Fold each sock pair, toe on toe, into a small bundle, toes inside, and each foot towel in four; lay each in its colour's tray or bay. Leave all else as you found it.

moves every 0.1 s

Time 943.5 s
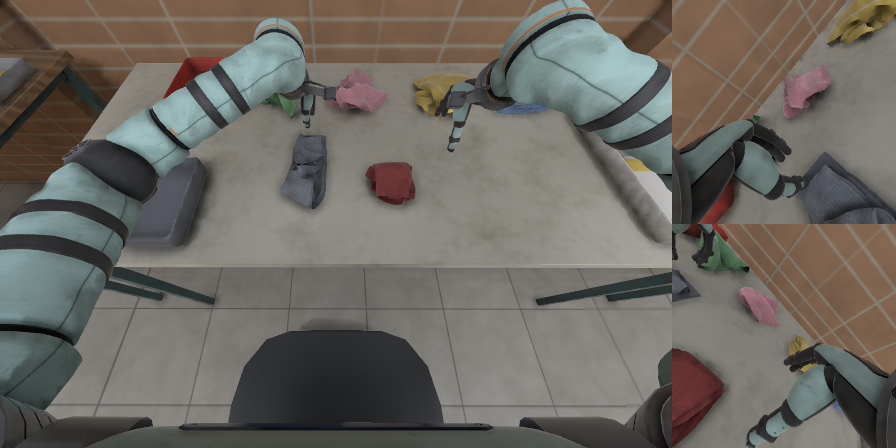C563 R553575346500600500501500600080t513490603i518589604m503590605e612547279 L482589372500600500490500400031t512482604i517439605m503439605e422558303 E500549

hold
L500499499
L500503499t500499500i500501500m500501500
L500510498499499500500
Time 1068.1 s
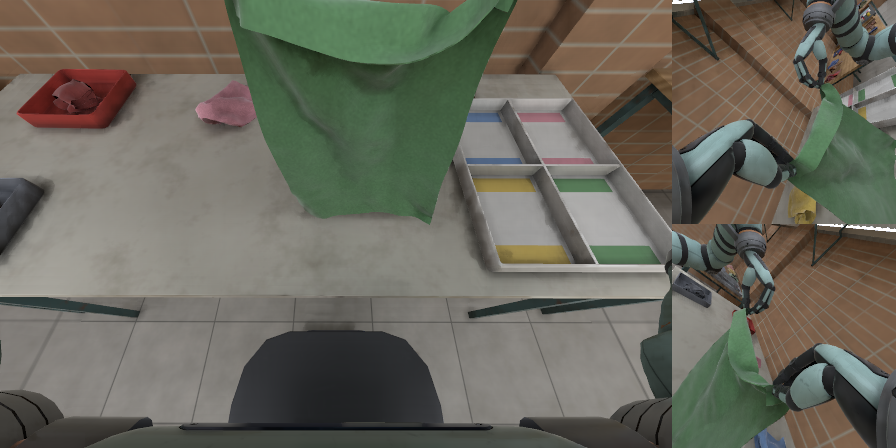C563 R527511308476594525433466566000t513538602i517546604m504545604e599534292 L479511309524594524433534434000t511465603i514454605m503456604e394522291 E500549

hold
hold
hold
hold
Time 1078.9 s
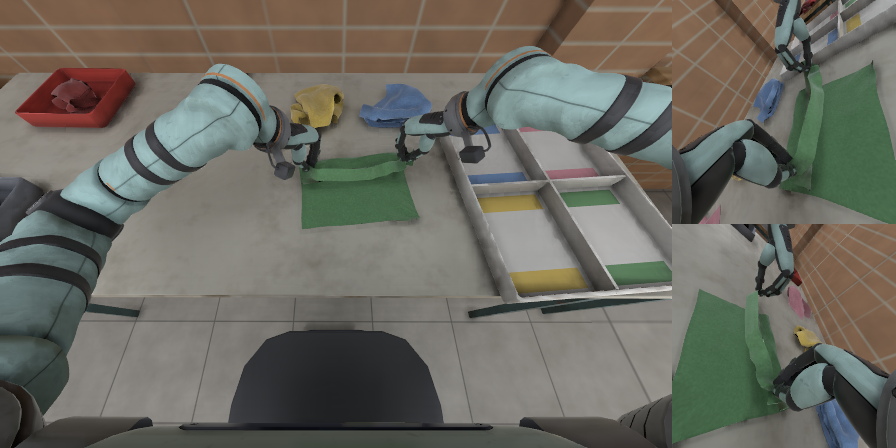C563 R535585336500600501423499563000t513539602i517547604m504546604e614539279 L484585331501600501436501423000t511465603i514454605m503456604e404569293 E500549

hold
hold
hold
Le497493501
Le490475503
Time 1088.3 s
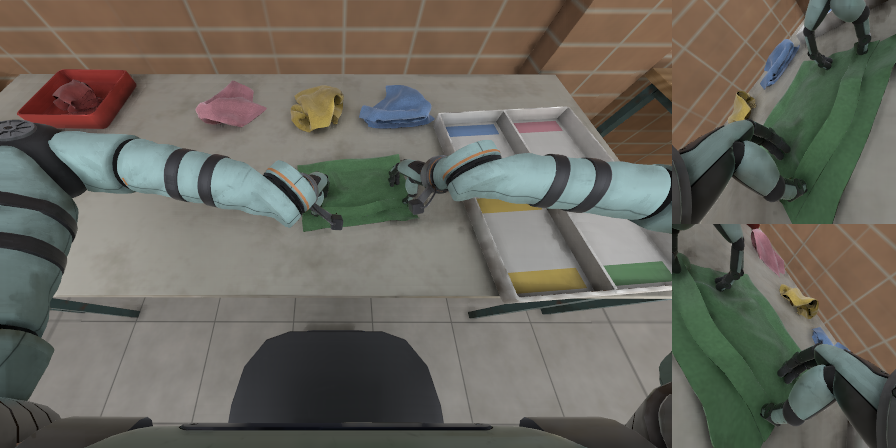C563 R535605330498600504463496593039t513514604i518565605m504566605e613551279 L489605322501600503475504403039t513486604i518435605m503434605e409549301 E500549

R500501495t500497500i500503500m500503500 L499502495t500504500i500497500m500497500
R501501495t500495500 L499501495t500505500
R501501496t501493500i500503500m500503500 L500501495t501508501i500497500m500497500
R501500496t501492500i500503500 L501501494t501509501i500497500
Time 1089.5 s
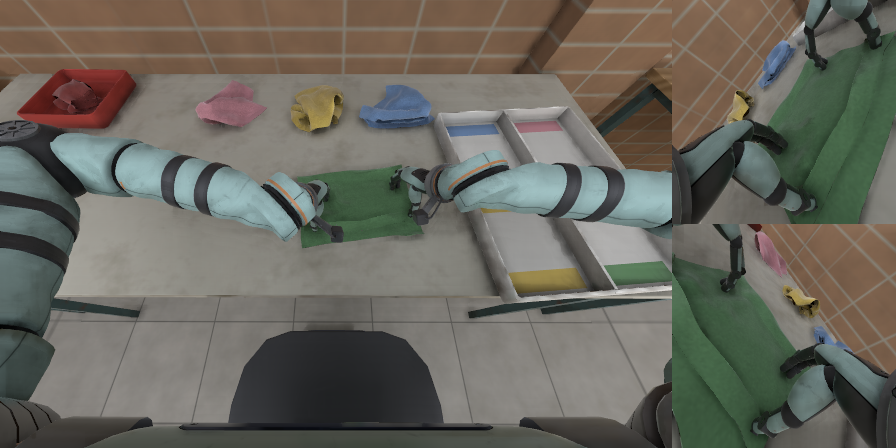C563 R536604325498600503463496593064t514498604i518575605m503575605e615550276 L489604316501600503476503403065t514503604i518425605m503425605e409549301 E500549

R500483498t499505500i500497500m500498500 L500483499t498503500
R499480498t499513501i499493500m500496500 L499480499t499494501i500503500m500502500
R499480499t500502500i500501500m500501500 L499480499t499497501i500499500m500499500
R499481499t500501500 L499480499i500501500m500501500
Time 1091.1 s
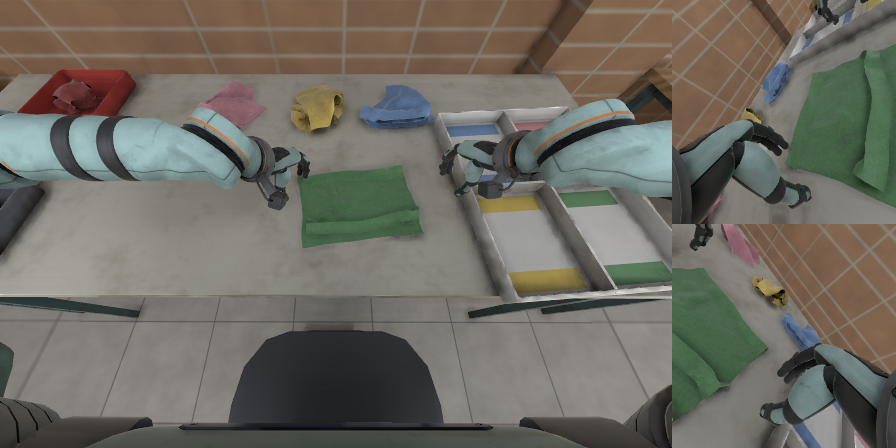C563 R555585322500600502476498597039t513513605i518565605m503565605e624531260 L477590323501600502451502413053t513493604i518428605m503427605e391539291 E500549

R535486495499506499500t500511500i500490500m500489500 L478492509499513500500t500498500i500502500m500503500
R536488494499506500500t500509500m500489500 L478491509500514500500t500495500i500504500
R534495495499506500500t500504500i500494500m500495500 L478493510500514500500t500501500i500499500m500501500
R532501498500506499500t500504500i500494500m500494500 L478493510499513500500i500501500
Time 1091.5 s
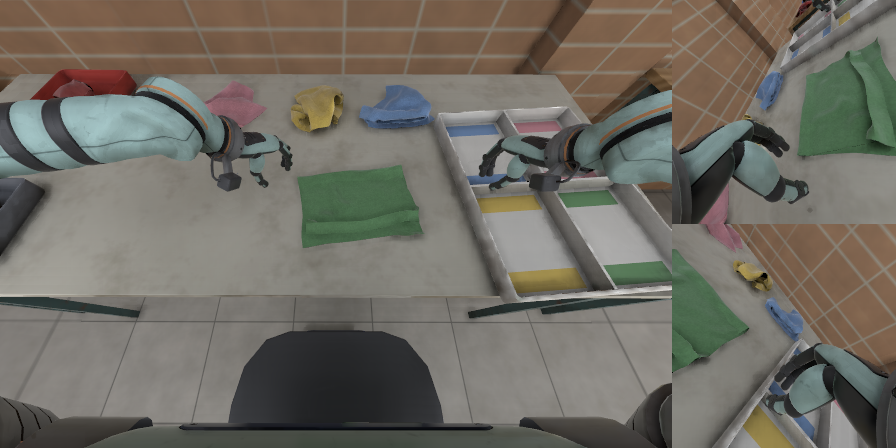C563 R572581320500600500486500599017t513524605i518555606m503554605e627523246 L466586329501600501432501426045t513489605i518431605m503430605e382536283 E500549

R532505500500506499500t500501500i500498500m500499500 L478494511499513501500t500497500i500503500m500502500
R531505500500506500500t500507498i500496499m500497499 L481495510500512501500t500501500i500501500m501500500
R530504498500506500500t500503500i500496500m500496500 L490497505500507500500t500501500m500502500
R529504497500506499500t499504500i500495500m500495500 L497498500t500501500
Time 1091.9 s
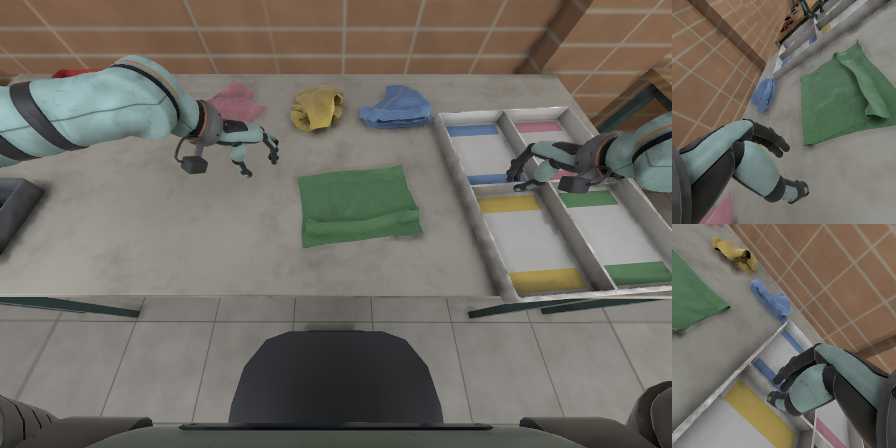C563 R584584320500600500494500600009t513529604i518551605m503551605e628518238 L460585332501600500423500436044t513489605i518433605m504431605e379535279 E500549

R530503498500506499500t499502500i500496500m500495500
R526503499500505500500t500504500i500494500m500495500
R514501500t500504500i500495500m500495500
R504499500t500504500i500495500m500496500
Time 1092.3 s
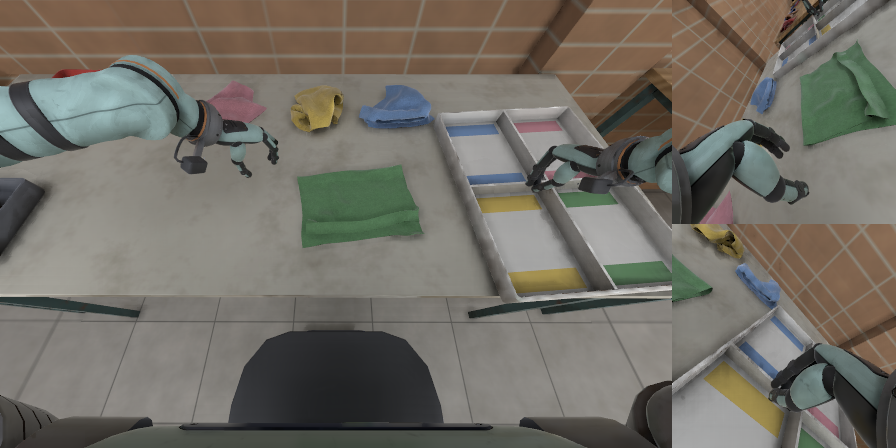C563 R595585320500600500501500600000t513532604i518544606m503544605e627516234 L459585332500600500423500436044t513489605i518432605m503432605e379535279 E500549

Rt500504500m500497500
Rt500503499i499496499m500498499
Rt501510496i499492497m500496498
Rt502519492i498487494m500494497
R500504499502500500500t503524489i498484492m501492496
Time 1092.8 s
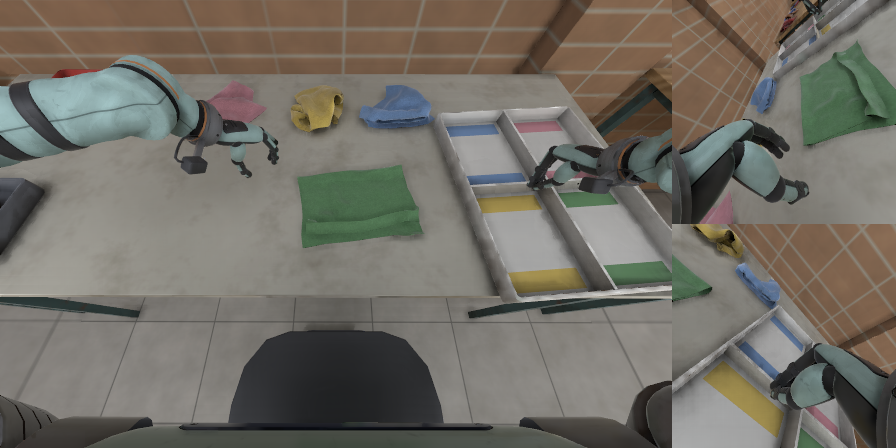C563 R595585320500600500501500600000t512536604i519541605m503540604e627516234 L460585332500600500423500436044t513489605i518432605m503432605e379535279 E500549

R500512500505500500500t503521490i497486493m501494497
R501516500507500500500t503513494i497492496m500495497
R503517500507500500500t504518491i497488494m500493496
R502517499507500500500t504518491i497488494m500493496
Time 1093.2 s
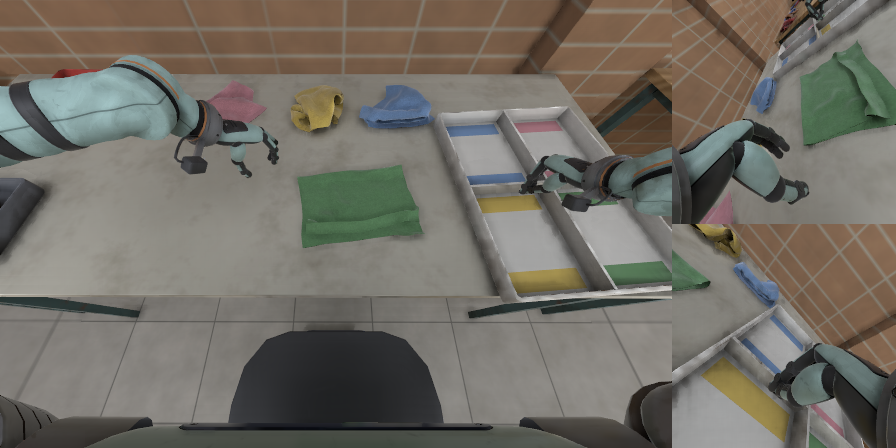C563 R596592320500600509501491600000t512541602i520537604m504540605e627517234 L460585332500600500423500436044t513489605i518432605m503432605e379535279 E500549

R500516499507500500500t502510496i497494498m500496498
R500516500507500500500t502509496
R501516500507500500500t502505498i498496498m501497499
R500510502505500500500t502505498m501498499
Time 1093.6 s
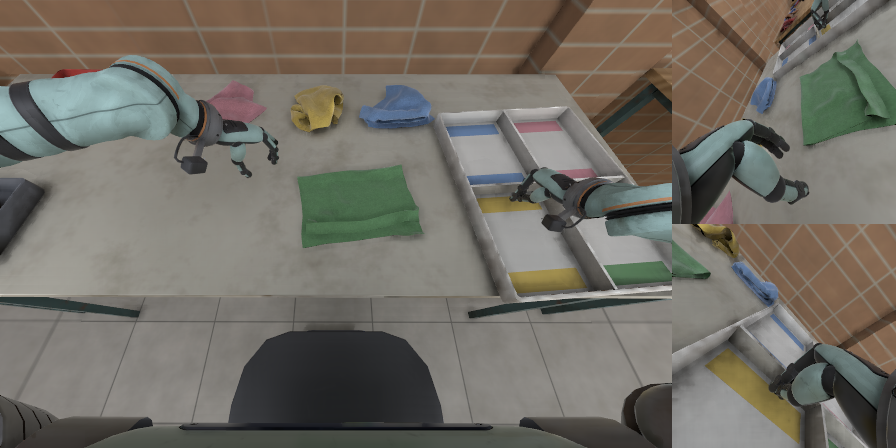C563 R596599321500598518501482598000t511541602i519538604m503540605e628520236 L460585332500600500423500436044t513489605i518432605m503432605e379535279 E500549

R499503505
R499499508t503509496i499494497m501496498
R499498508t504513494i499491496m501494497
R499498508t504514494
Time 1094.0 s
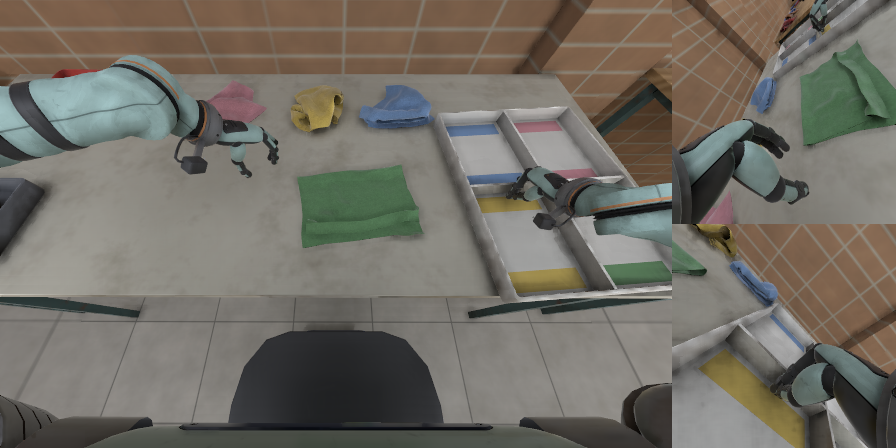C563 R596601324500598521501479598000t510540603i517538604m503541605e629523239 L460585332500600500423500436044t513489605i518432605m503432605e379535279 E500549

R499498508t503508497i499495498m500497498
R499499508t502507497i498497498
R500499508t502505498i498498499m500498499
R500498509
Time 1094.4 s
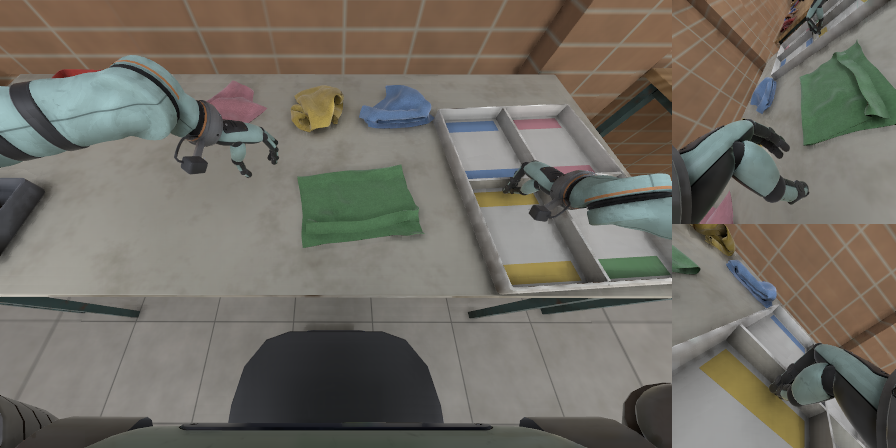C563 R596601328500598521501479598000t511541603i518538604m503541605e629525241 L460585332500600500423500436044t513489605i518432605m503432605e379535279 E500549

R500498509t503507497i499496498
R500498509t503506498
R501498509
R500498508
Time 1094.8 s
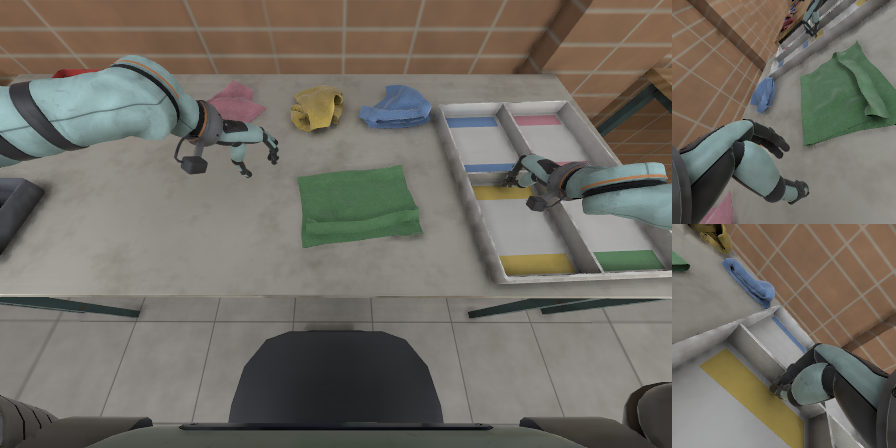C563 R596601333500598521501479598000t511540603i518537604m503541605e629527244 L460585332500600500423500436044t513489605i518432605m503432605e379535279 E500549

R500499508t503505498i499498499
R499499508
R499499507e498502509
R500500505t503507497i499496498 Le502498502
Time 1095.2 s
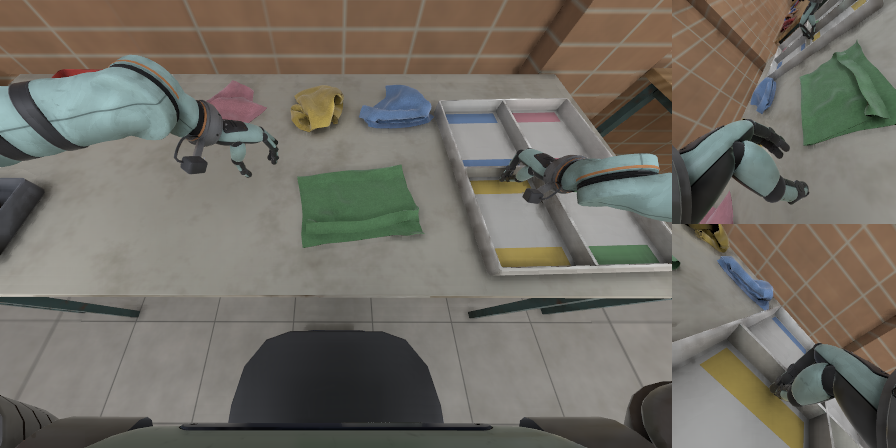C563 R596601336500598521501479598000t511540603i517538604m503541605e628529247 L460585332500600500423500436044t513489605i518432605m503432605e379535279 E500549

Rt503509497i499495498m501496498
Rt504511495i499494497
R499499499t504513494i499492496m501495497
Rt504511495i500493497m500495497
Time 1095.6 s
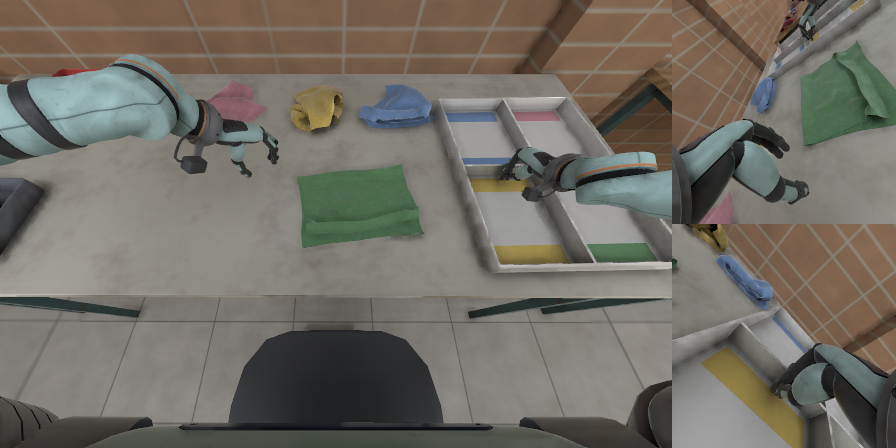C563 R596601337500598521501479598000t511541603i517537604m504541605e628528247 L460585332500600500423500436044t513489605i518432605m503432605e379534279 E500549

Rt504516492i499490495m500493496
Rt502507497i498497498m500497498
Rt502505499i498498499
Rt504513494i498492496m501495497
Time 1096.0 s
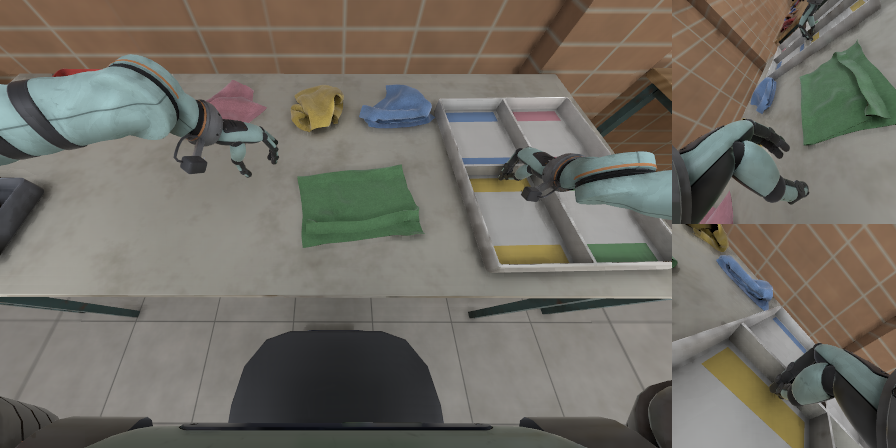C563 R596601337500598521501479598000t511541602i518538604m503541605e628529247 L460585332500600500423500436044t513489605i518432605m503432605e379534279 E500549

Rt504517491i498488494m501493496
Rt502500500i499500500m500498499
Rt501501500i498500500
Rt502502499i499498499
Rt502501499i499498499
Rt502500500i499499499
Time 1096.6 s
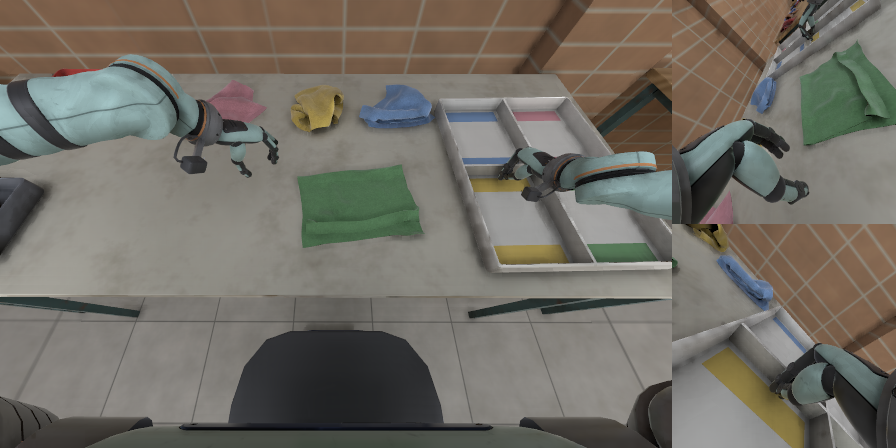C563 R596601337500598521501479598000t511542602i518538604m503541605e628529247 L460585332500600500423500436044t513489605i518432605m503432605e379534279 E500549

Rt504514493i498490495m501494497
Rt504518491i498488494m501493496
R499496496 L503499500500501500500
R497492490t504514493i498490495 L509499501500503500500
R495486488499497499500t504512494i498492496m501494497 L513499502500504500500t500501500m500499500
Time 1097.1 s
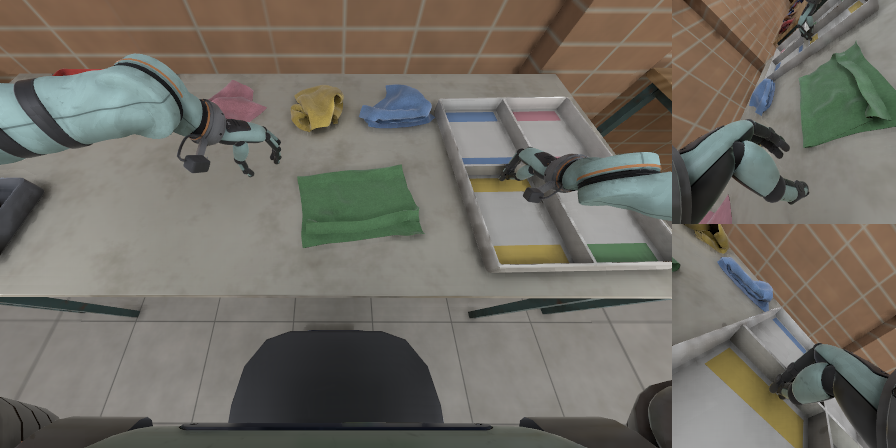C563 R596600335500598521501479598000t511543602i518537604m502541605e628527246 L461585332500600500422500438044t513489605i518432605m503432605e380535280 E500549

R493478491497493499500t503502499i499499499m501500499 L513500503500505500500
R493474494495490500500t502492502i499506501m501504500 L512500503501505500500i500499500
R493474495495489500500t501483503i498513502m501511501 L512500502501505499500
R493474495495489499500t501488503i500508502m501504501 L513500502500505499500
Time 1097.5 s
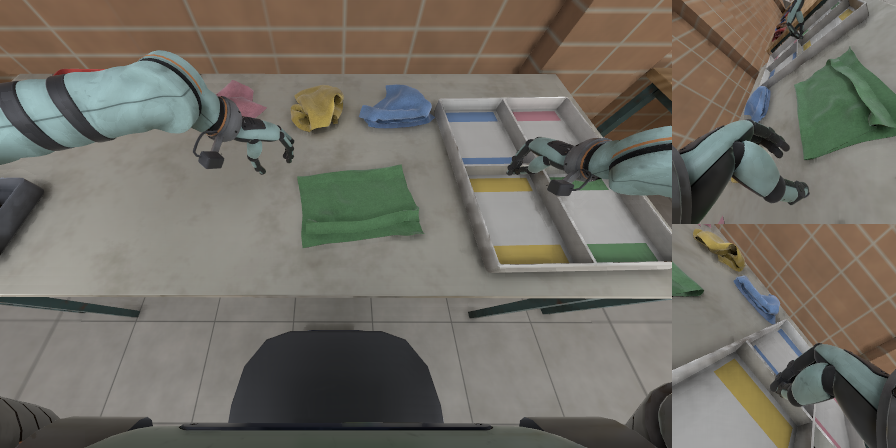C563 R593590332499599515487485598000t511542601i518540604m503544604e628522242 L467586334500600500417500444045t513490605i518432605m503432605e384537285 E500549

R493475495494489499500t502484504i500512502m500508501 L513500501500504500500
R486481493495487500500t503489503i500510502m500503500 L513500501500504500500t500501500i500499500m500499500
R476492489498484500500t501490501i500510500m500508500 L512500501500505500500
R470499487499483499500t500496500i500503500m500503500 L511500502501505500500
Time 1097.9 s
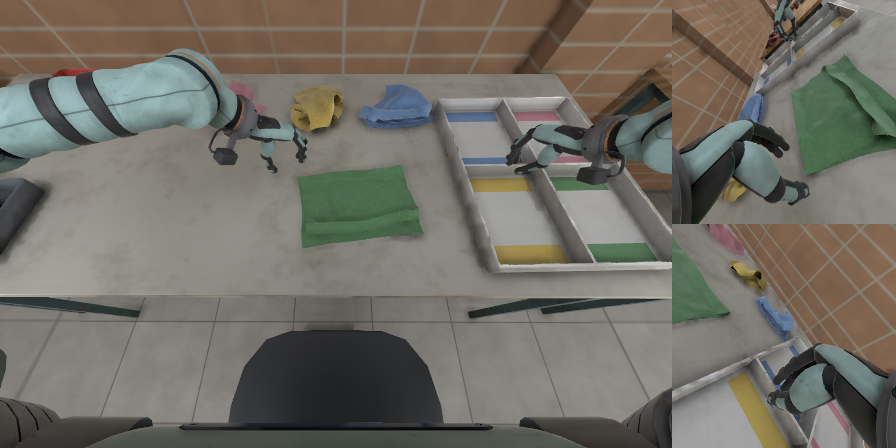C563 R586583329498600509467491594011t513528605i518552605m503552605e628520240 L473586335500600499413500450046t513490605i518431605m503431605e389538289 E500549

R469501487499483499500t500493500i500506500m500506500 L512500502501505499500
R469501488499483500500t500497500i500502500m500502500 L512500502500505499500t500501500i500499500
R469500488499483500500t500494500i500505500m500505500 L512500502500505500500
R469500487499484500500t500497500 L512499502501504500500t500501500m500499500
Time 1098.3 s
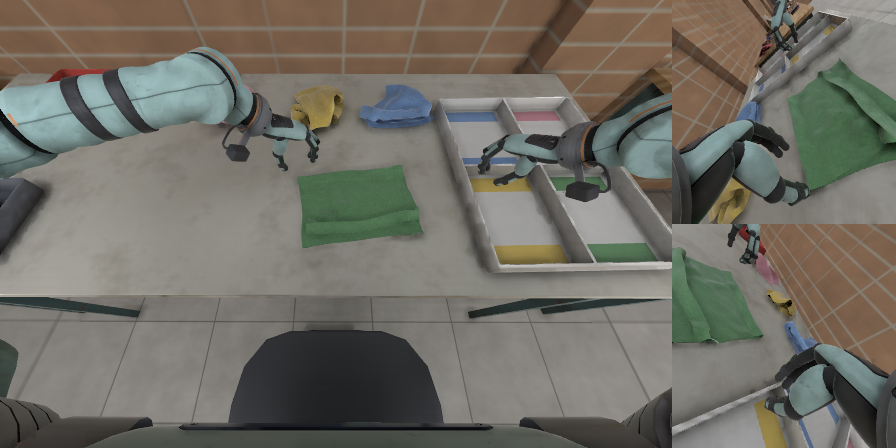C563 R572584324497600507444493582022t512522605i518557605m503557605e627522244 L479587336501600500410500457048t513491605i518430605m503431605e393540293 E500549

R468501487500484500500t500495500i500505500m500505500 L512499502501504499500
R468501487500483499500 L512499502500505499500t500501500
R468501487499483499500t500496500i500504500m500504500 L512499502500505500500
R467501487499483500500t500497500i500503500 L512499503501505500500i500499500m500499500
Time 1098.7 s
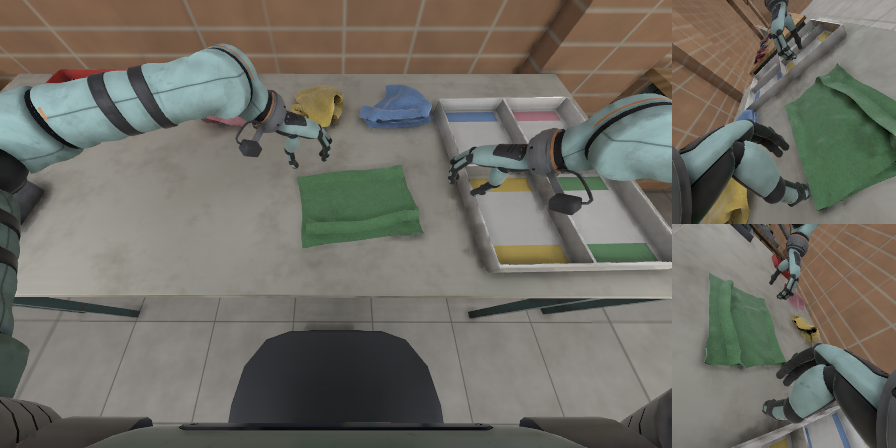C563 R558585319497600505425494565031t512517605i518562605m503562605e627525250 L485587338501600500407501464049t512491605i518430605m503430605e398542296 E500549

R467502487499483500500t500496500i500503500m500503500 L512500502501505500500
R467502487499483500500t500496500i500503500m500503500 L512500501500504499500t500501500
R467501487499483499500i500503500m500503500 L512500501500504499500
R468500487500484499500t501496500i500504500m500504500e488507527 L513500502500505500500i500499500
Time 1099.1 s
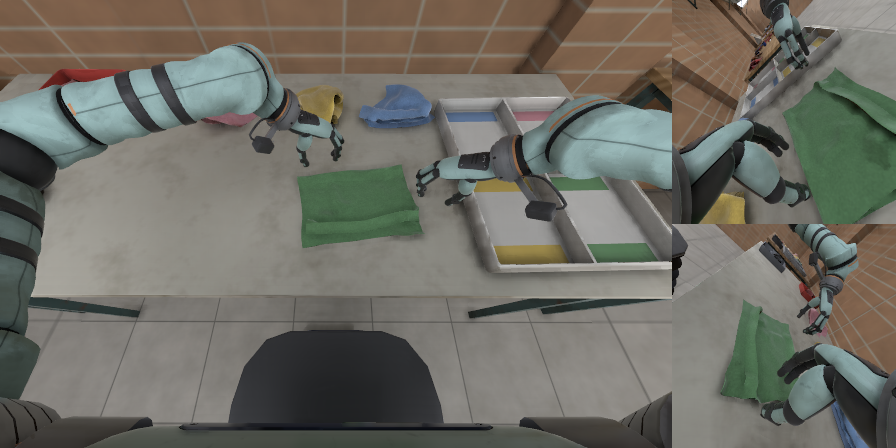C563 R543586313497600503410496543039t512513605i518565605m503565605e624529260 L490588339502600500404501471050t512492605i518429605m503429605e403543299 E500549

R468500487500484500500 L513500503500505500500
R468500486499483500500t500496500i500504500m500504500 L512499502501505499500t500501500m500499500
R469502486499483499500t500497500 L512500501501504499500
R468502487499483500500t500496500i500504500m501504500 L512499501500504500500i500499500
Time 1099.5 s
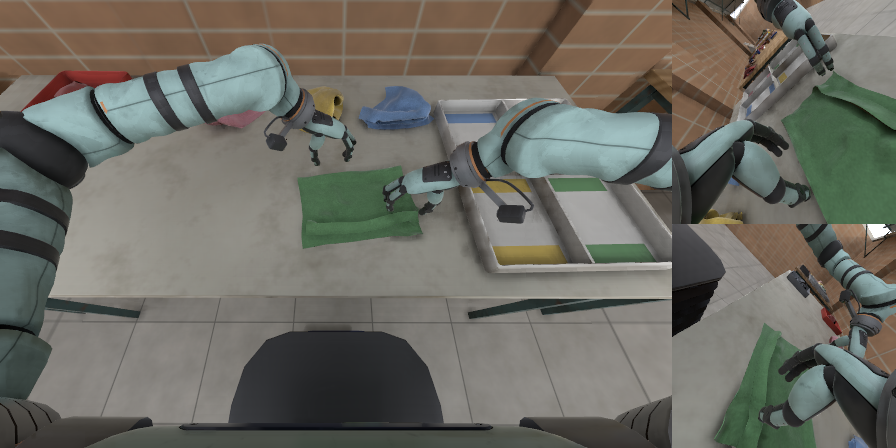C563 R529588308498600502402498519047t513509605i518569605m503570605e618533272 L496589341502600500402502478051t512493605i518429605m503429605e409546302 E500549

R467502488499483500500 L512498501500505500500
R472505490500487500500m500502500 L512502501501504500500
R481511495500492500500 L511511499501503500500
R488515498500495500500 L511516499500503500500
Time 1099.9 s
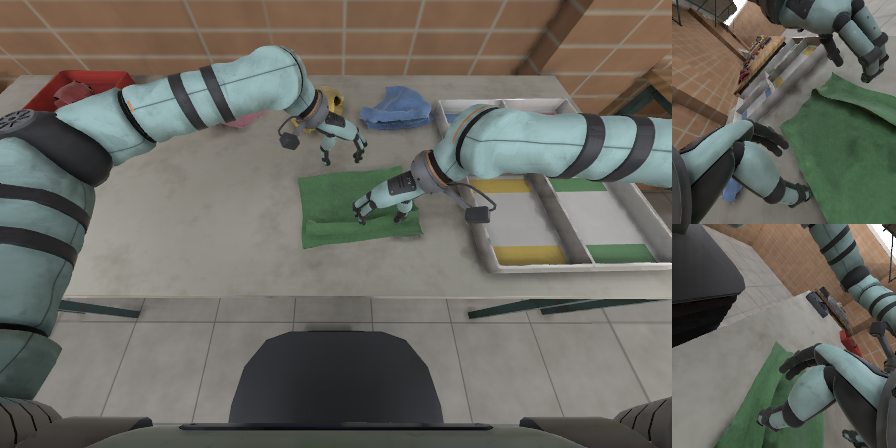C563 R518591304498600500400498500052t513507605i518572605m504572605e610539283 L501591341502600500401502484052t512493605i518428605m503428605e415548303 E500549

R490517498500495500500 L511516500500503500500
R489518499500495500500 L511516500501503499500
R488516500501496500500 L510516499501503499500
R491511500501497500500 L508512498500502500500
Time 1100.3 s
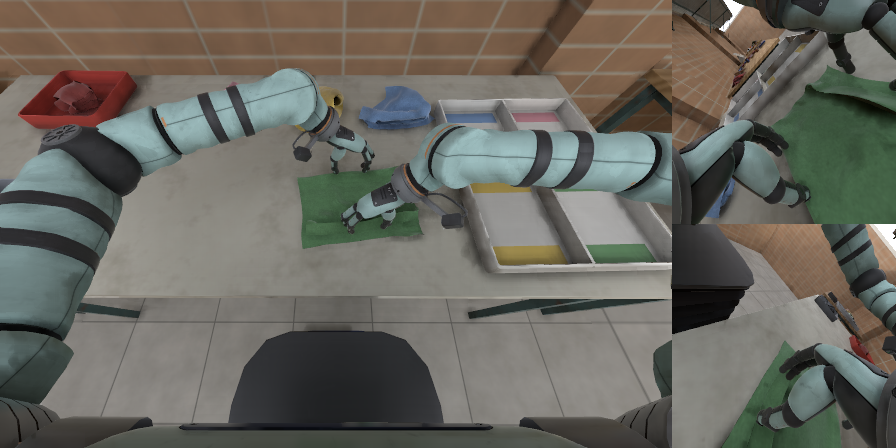C563 R513600305498600500400498492053t513507605i518572605m503572605e605545287 L507600342502600500401502489052t512493605i518428605m503428605e420553304 E500549

R496504499
hold
hold
hold
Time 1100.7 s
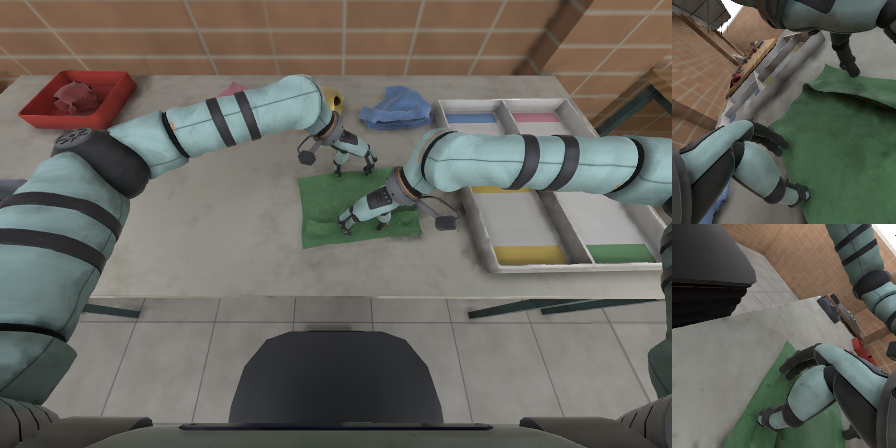C563 R512601305498600500401498490053t513507605i518572605m503572605e604546288 L508601341502600499401502490052t512493605i518428605m503428605e421554304 E500549

R499501500 L499502499
R499504500 L500505499
R500504499 L500505499
R500504498 L500504499
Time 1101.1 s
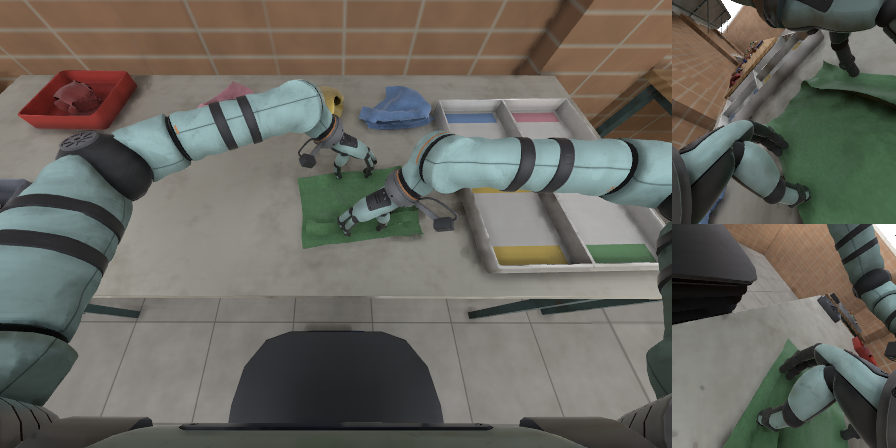C563 R512603305498600500401498490053t513507605i518572605m503572605e604547288 L508603341502600499401502490052t512493605i518428605m503428605e421555304 E500549

R500505498 L500504499
R500505498 L500504499
R500505499 L500504499
R500504499 L500504499
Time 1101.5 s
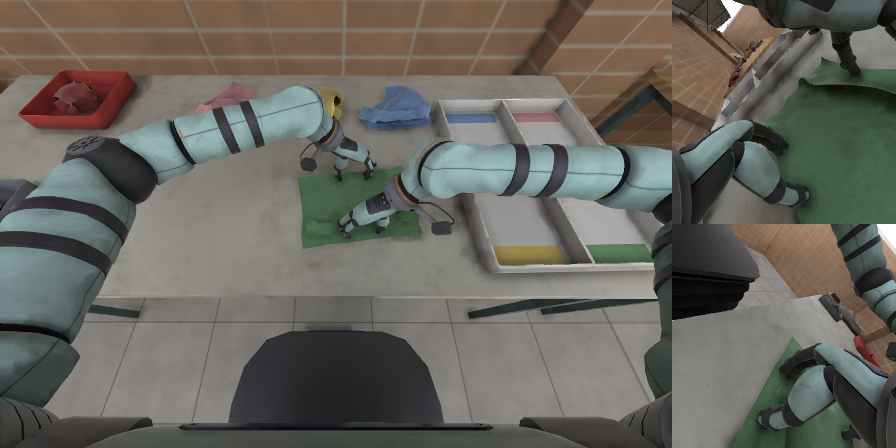C563 R512605305498600500400498490053t513506605i518572605m503572605e604549288 L508605341502600500401502490052t512493605i518428605m503429605e422557304 E500549

R500504499500500500500
Lt501500500
Rt501503500i500499500m501499500 L500503500t501498500i500502500m500501500
Rt501510500i499494500m501497500 Lt501492500i500505500m500503500
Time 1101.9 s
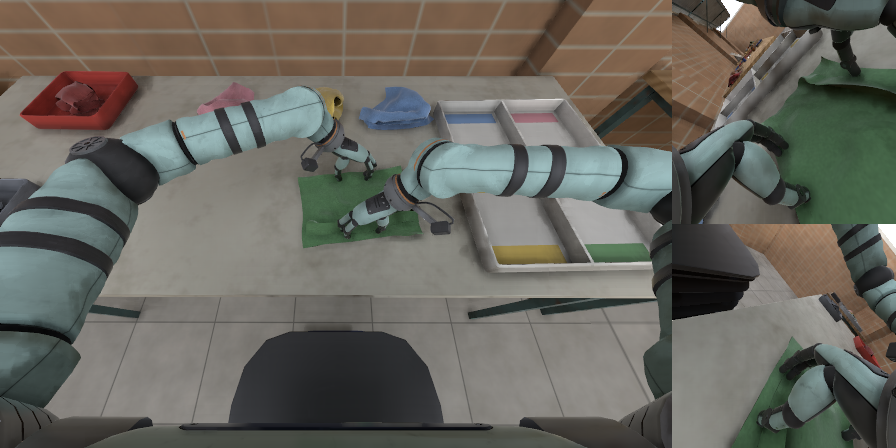C562 R512606305498600501400498490053t512506604i518572605m503572605e604549288 L508606342502600500401501490052t512493604i518428605m503429605e423557305 E500549

Rt501517499i499490500m501494500 Lt501487500i500508500m500504500
Rt501519498i499489499m500494500 Lt501486499i500508500m500504500
Rt502521496i500488498m500492499 Lt502483498i500509499m500506499
Rt501512498m500492500 Lt501489498
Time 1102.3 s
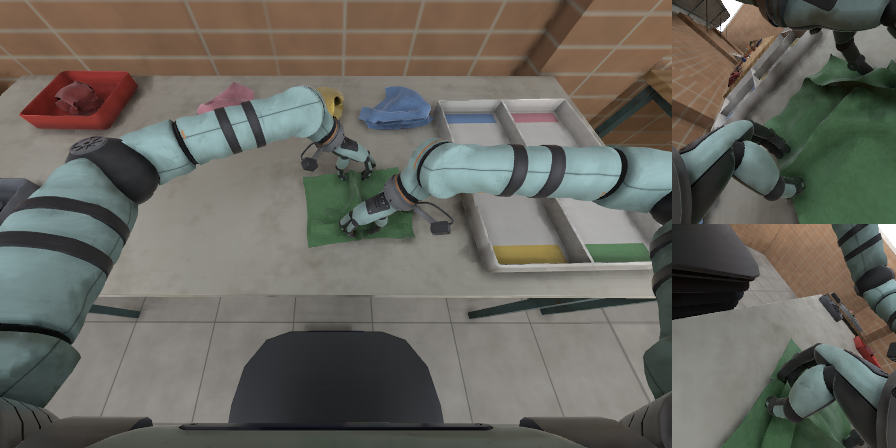C562 R512606305498600500400498490023t513525602i517559604m504564604e604549288 L508606342502600500401501490032t513480603i518437605m503435604e423557305 E500549

Rt501504499i500496499m500495500 Lt501494499m500504500
Rt500494502i500502501m500500501 Lt500503501i500499500m500500501
Rt499487502i500508501m500505501 Lt500509502i500496501m500498501
Rt499485503i500509502m500505502 Lt500510502i500495501m500497501
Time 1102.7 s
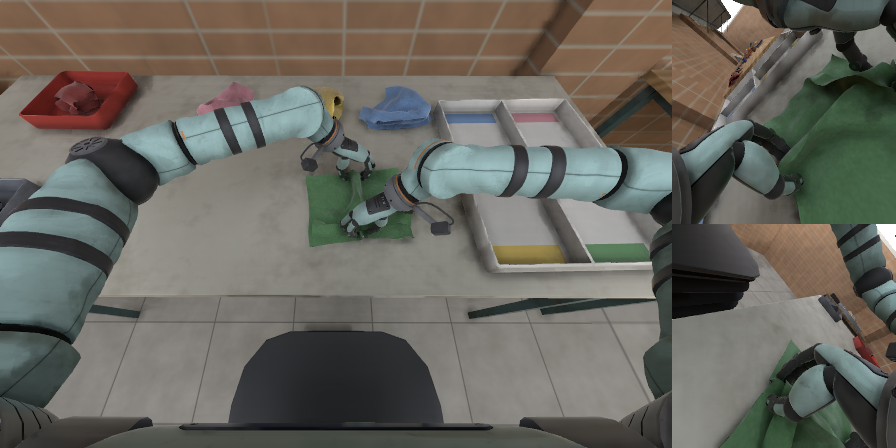C562 R512606305497600501401498490023t513525603i517559604m504562604e604550288 L509606342502600500401502490029t513479603i518438605m503437604e422557305 E500549

Rt499485502i501509501m500506502 Lt500511501i500495501m500496501
Rt500486502i501507501 Lt500511501i500496500
Rt500487501m500504501 Lt500510501i500496500
Rt500489500i500501500m500504501 Lt500509501
